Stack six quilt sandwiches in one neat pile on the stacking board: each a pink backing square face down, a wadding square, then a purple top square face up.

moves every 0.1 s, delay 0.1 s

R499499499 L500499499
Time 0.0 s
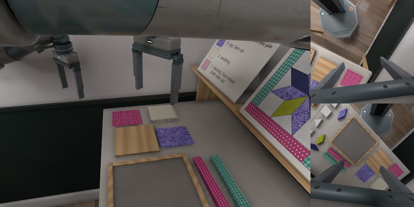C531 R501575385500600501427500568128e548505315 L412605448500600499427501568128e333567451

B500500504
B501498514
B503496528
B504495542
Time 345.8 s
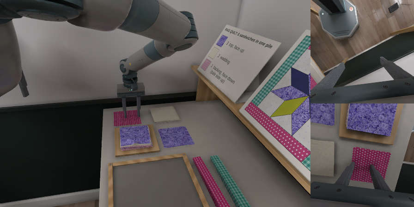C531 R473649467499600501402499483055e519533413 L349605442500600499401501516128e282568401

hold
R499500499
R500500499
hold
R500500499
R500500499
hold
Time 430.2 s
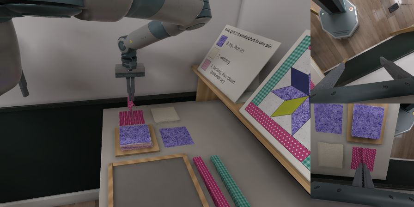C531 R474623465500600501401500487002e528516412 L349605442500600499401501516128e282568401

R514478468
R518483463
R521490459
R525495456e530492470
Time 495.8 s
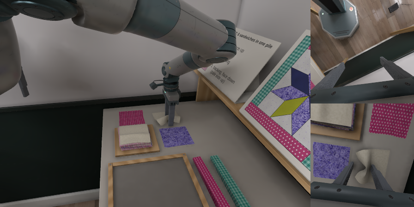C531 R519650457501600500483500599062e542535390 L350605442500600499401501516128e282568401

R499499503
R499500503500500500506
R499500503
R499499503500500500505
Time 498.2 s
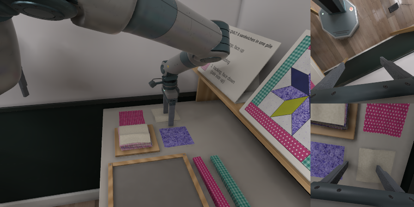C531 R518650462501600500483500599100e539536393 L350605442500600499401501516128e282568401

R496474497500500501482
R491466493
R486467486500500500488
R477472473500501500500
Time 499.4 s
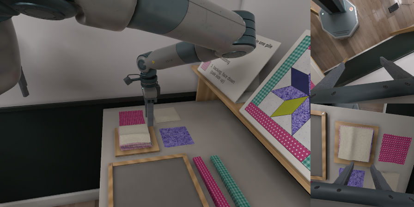C531 R491634432501600500485500599059e549529382 L350604442500600499401501516128e282568401

R460508462500500501503
R466513471
R473518478500500501496
R483515487
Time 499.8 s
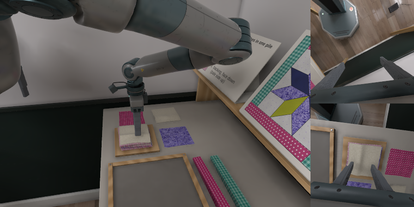C531 R480638421501600500485500599060e547535382 L350605442500600499401501516128e282567401

hold
R497503497
hold
hold
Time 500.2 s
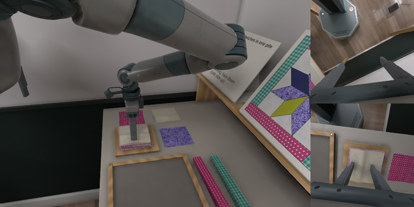C531 R478641420500600500485500599058e546537383 L350605442500600499401501516128e282567401

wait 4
R501500500
hold
R502500500
R501500500
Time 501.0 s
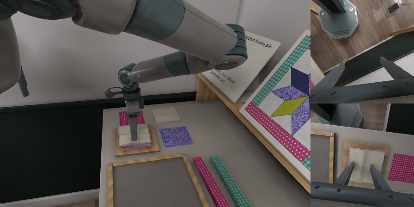C531 R478641420500600500485500599058e546537382 L350605442500600499401501516128e282567401

R501500500
R500500500
R500501500
hold
R499501499
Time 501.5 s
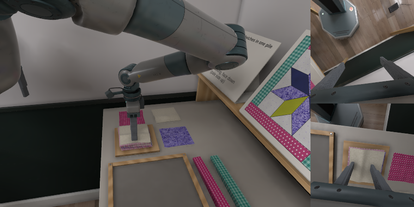C531 R479641420500600500485500599058e546537382 L350605442500600499401501516128e282567401

hold
hold
R500500499
R500501499
hold
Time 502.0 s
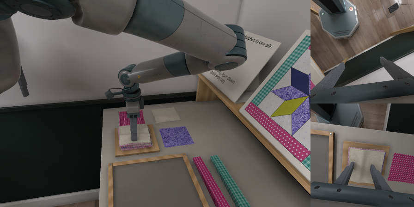C531 R479642420500600500485500599058e546537382 L350605442500600499401501516128e282567401

hold
R500500500
R500501500
hold
R500499499
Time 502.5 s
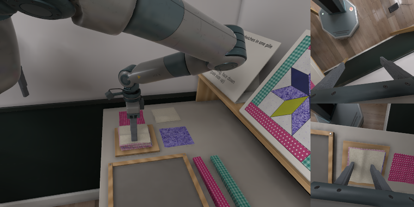C531 R479642420500600500485500599058e545538383 L350605442500600499401501516128e282567401

hold
hold
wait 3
R500500499500500500505
R500500498
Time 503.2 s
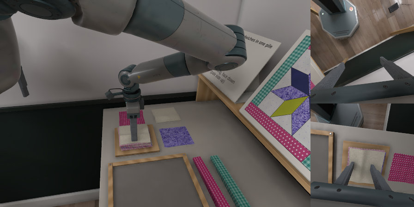C531 R479642420500600500485500599062e546538382 L350605442500600499401501516128e282567401

R500500497
R500500496500500500503
hold
R500500497
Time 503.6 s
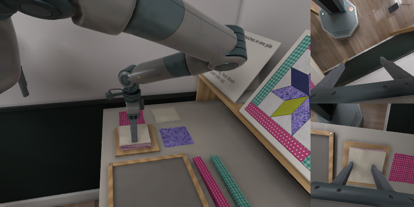C531 R479642420500600500485500599066e546538382 L350605442500600499401501516128e282567401

hold
hold
hold
R505489497500500500490
R513480497500500500490
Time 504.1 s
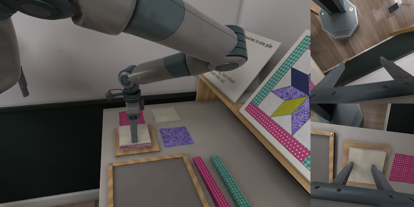C531 R479642419500600500485500599063e546537382 L350605442500600499401501516128e282567401

R530476497500499499497
R546480496
R559489497500499500500
R567499500
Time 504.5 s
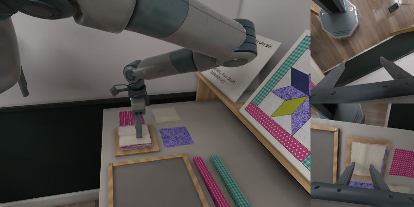C531 R488636419501600500484500599053e553530375 L349605442500600499401501516128e282567401

R570507501
R570513503e515485474
R568518504501500499504
R563523506
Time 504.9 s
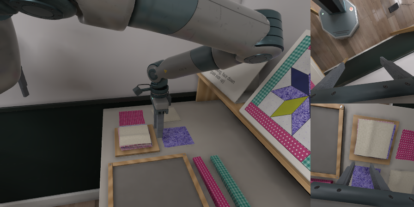C531 R510638419500600499484501599053e559525365 L350604442500600499401501516128e282567401

R549527506
R533529504500500500497
R517522502
hold
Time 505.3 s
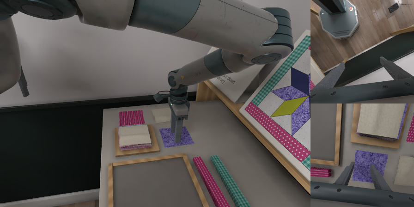C531 R525647421500600500484500599054e559527364 L350604442500600499401500516128e282567401

R502504500501500499500
hold
hold
hold
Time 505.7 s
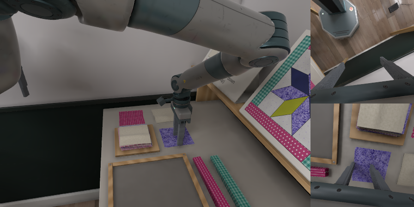C531 R526649422501600500484500599054e559528364 L350604442500600499401501516128e282567401

hold
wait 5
R498499500
R498500501
hold
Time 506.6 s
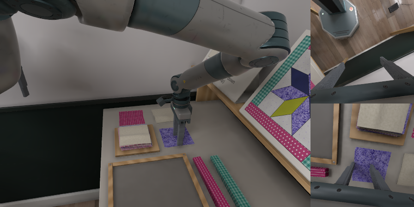C531 R526649422501600500484500599054e558528364 L350604442500600499401500516128e282567401

R498500502
hold
R498500501
hold
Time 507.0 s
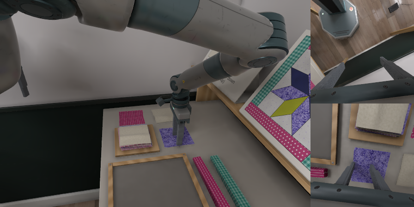C531 R525649423501600500484500599054e558528364 L350604442500600499401500516128e282567401

R499501499
hold
hold
R500500500
